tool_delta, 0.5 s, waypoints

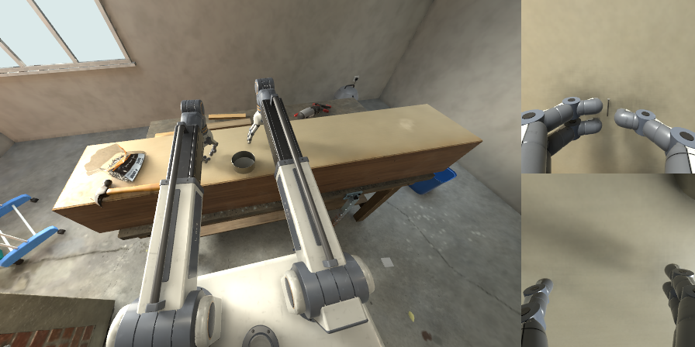R 15 563 666, 0 100 0, -98 0 -21, 126, tips 0 -75 146, 12 74 147, -12 74 147. L -236 584 551, 0 100 0, 53 0 85, 12, tips 0 15 130, 12 -14 131, -12 -14 131. Camera 844, 0 79 62, 100 0 0

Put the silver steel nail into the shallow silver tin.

R500500500 L501500512500500500501t500500500i500499500m500499500
